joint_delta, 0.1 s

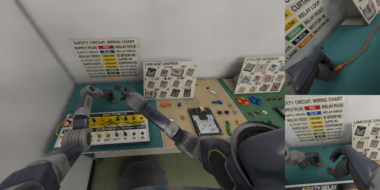R joints 9 24 -51 101 -9 -71 88, 525 34 188, 30 57 -77, 89 -46 0, 24, tips 15 27 124, 24 66 125, 7 66 125, -10 40 66, -22 39 60. L joints 6 44 -7 37 36 -57 -44, 646 140 15, -7 -11 -99, -83 56 0, 3, tips 15 -32 125, 16 -56 126, 6 -44 74, -10 -40 65, -21 -39 59. Torso joints 703. Base. Head -11 52. Camera 106 -14 708, 61 -12 -78, -19 -98 0

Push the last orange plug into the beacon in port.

R499501500501500498500499t500500500i500500500r500500500l500500500 L502493500519498488506497t501488496i502509496m500500498r500500497l501500497 B500500500 E500500
